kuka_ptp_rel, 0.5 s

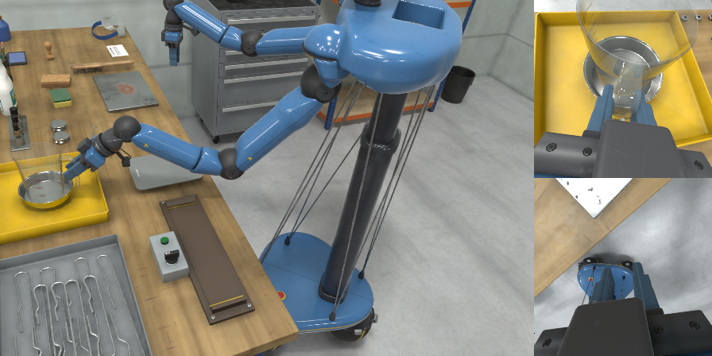R joints -7 67 47 3 -115 -8, 723 -128 1076, -2 4 -100, 27 -96 -5, 26. L joints 28 34 85 0 -70 -1, 694 545 1005, 67 35 -66, 46 -89 -1, 26. Torso joints 645. Camera -113 1382 1879, 20 -76 -62, -94 -34 11

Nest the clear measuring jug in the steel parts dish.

R: PTP_REL {A1 0.04, A2 -0.21, A3 0.54, A4 0.03, A5 -0.29, A6 -0.01}
L: PTP_REL {A1 0.02, A2 0.10, A3 0.31, A4 0.02, A5 -0.36, A6 -0.02}
L: GRIP(0.0)
